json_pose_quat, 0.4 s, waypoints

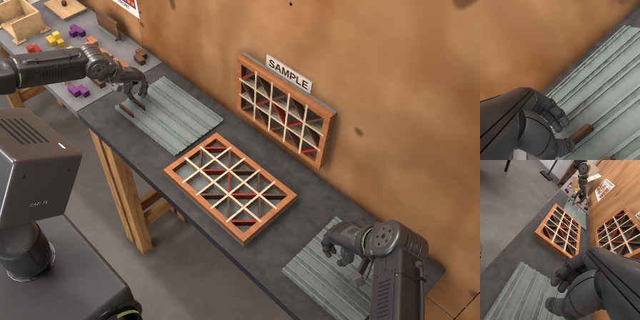R 500 -252 131, 0 0 -100, 17 99 0, 14, tips 13 26 104, 20 53 105, 5 53 105, -9 33 55, -17 33 50. L 544 492 45, 0 -1 -100, -100 -4 0, 15, tips 12 -25 105, 20 -53 105, 5 -53 105, -8 -34 56, -18 -33 50. Base. Camera 41 -435 995, 45 45 -78, 71 -70 0
{"right": {"position": [0.500, -0.252, 0.131], "rotation": [0.001, -0.086, -0.996, -0.001], "gripper": 0.014, "thumb": [0.013, 0.026, 0.104], "index": [0.020, 0.053, 0.105], "middle": [0.005, 0.053, 0.105], "ring": [-0.009, 0.033, 0.055], "little": [-0.017, 0.033, 0.050]}, "left": {"position": [0.544, 0.492, 0.045], "rotation": [0.003, 0.720, -0.694, 0.003], "gripper": 0.015, "thumb": [0.012, -0.025, 0.105], "index": [0.020, -0.053, 0.105], "middle": [0.005, -0.053, 0.105], "ring": [-0.008, -0.034, 0.056], "little": [-0.018, -0.033, 0.050]}, "base": [0.000, 0.000, 0.000]}

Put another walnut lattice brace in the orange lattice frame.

{"right": {"rotation": [0.001, -0.085, -0.996, -0.001], "index": [0.019, 0.052, 0.105], "little": [-0.018, 0.033, 0.050]}, "left": {"position": [0.544, 0.495, 0.043], "rotation": [0.002, 0.718, -0.696, 0.000], "gripper": 0.016, "ring": [-0.008, -0.034, 0.055], "little": [-0.017, -0.033, 0.050]}}
